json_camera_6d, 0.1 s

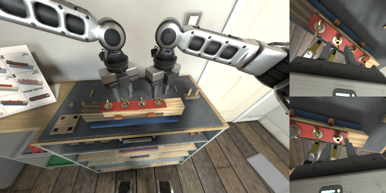R 60 -11 390, 0 71 71, 86 -36 36, 40. L -81 -2 379, 0 71 71, 86 -36 35, 40. Base. Head 0 45. Camera 420, 0 -71 -71
{"right": {"position": [0.060, -0.011, 0.390], "rotation": [-0.506, -0.611, 0.609, 0.862, -0.356, 0.360], "gripper": 0.040}, "left": {"position": [-0.081, -0.002, 0.379], "rotation": [-0.502, -0.612, 0.611, 0.865, -0.356, 0.354], "gripper": 0.040}, "base": [0.000, 0.000, 0.000], "head": [-0.001, 0.786]}

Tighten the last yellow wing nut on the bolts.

{"right": {"position": [0.060, -0.011, 0.390], "rotation": [-0.502, -0.612, 0.611, 0.865, -0.353, 0.357], "gripper": 0.040}, "left": {"position": [-0.082, -0.002, 0.379], "rotation": [-0.502, -0.612, 0.611, 0.865, -0.356, 0.354], "gripper": 0.040}, "base": [0.000, 0.000, 0.000], "head": [-0.001, 0.785]}
